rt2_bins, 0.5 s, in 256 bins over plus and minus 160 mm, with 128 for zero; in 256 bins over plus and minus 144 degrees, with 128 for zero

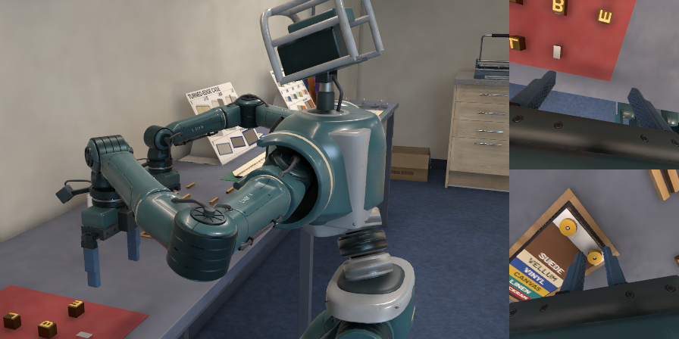R 488 -88 35, -1 0 -100, 90 -43 -1, 27. L 311 388 115, 0 0 -100, -2 -100 0, 109. Base. Camera -267 1193 557, 35 -90 -26, -93 -36 0

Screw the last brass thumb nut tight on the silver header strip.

0 128 128 128 128 128 185 192 128 128 128 128 128 128 2 128 128 128
